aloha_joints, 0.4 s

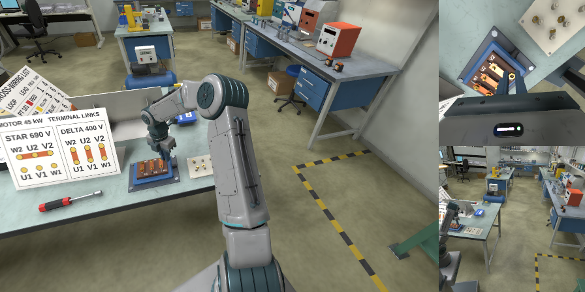R joints 25 47 38 89 -34 55 -98, 629 0 97, 0 0 -100, -85 -53 0, 12. Torso joints 555. Base. Camera -5 108 722, 63 -38 -68, -51 -86 0
[0.436, 0.820, 0.670, 1.561, -0.587, 0.968, -1.716, 0.11, 0.555, 0.000, 0.000, 0.000]

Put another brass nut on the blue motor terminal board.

[0.411, 0.917, 0.822, 1.497, -0.733, 1.049, -2.326, 0.00, 0.555, 0.000, 0.000, 0.000]
